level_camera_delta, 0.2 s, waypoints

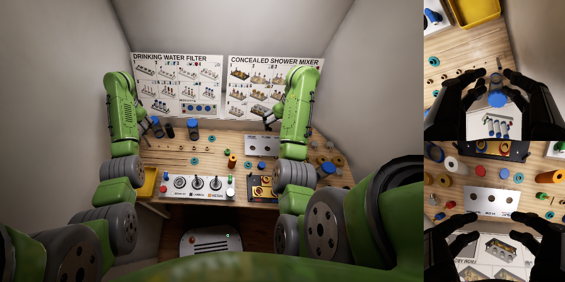R 282 625 445, 0 100 0, -100 0 -7, 53, tips 19 -34 134, 18 34 133, -18 34 133, -18 -35 134. L -317 663 463, -2 100 -2, -92 -1 39, 29, tips 18 23 147, 18 -22 147, -18 -22 147, -18 22 147. Base. Camera 842, 0 86 51, 100 0 0

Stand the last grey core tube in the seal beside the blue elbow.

R500500500500500500499t500500500i500500500m500500500r500500500 L487521513502490501501t500501500i500500500m500500500r500500500 B500500500
